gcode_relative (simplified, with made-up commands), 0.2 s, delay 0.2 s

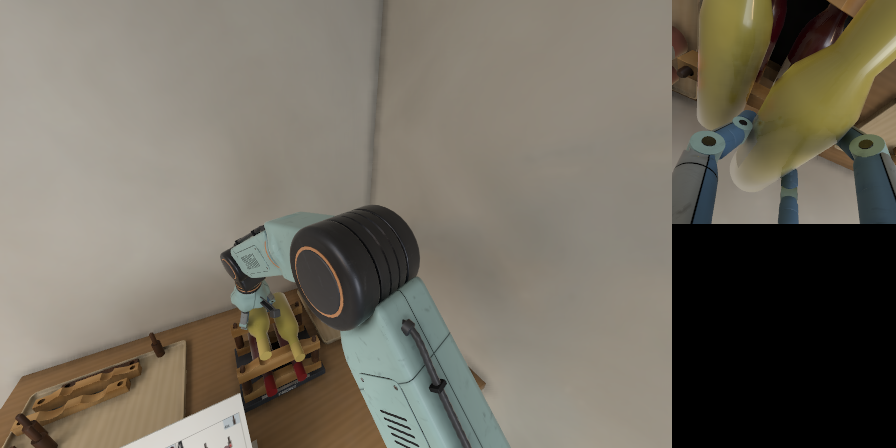R 615 146 211, 36 0 -93, 4 100 1, 65, tips 0 -37 154, 28 25 151, -38 29 152. Base. Camera 51 169 743, 80 -41 -44, -45 -89 0

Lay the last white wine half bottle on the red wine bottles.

G91 G1 X-0.1 Y-0.2 Z-6.7 A0.1 B0.0 C0.3 S50.8
